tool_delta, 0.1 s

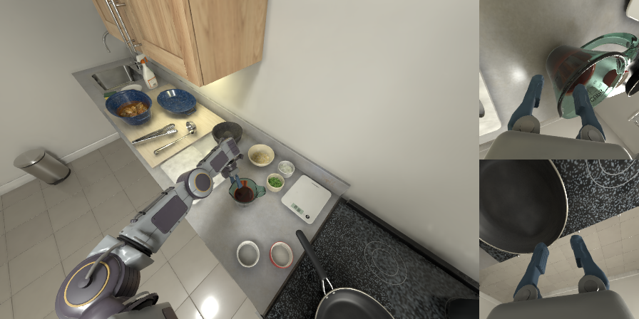R 383 578 -268, 0 100 0, 57 0 -82, 33. L -17 666 379, 30 88 -36, 57 -47 -67, 43. Base. Head 45 52. Camera 1674, 0 79 62, 100 0 0

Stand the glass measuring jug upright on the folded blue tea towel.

R500500500 L501498508500500500500 E499500
